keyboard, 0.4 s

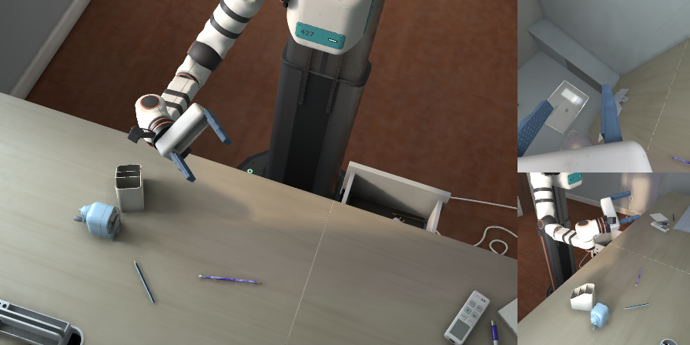R -52 1279 816, 46 -18 -87, -66 59 -47, 96. Camera 1689, 6 84 54, 100 -7 0

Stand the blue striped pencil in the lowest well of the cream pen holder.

> a133 f11 s18 i4 e13 l69
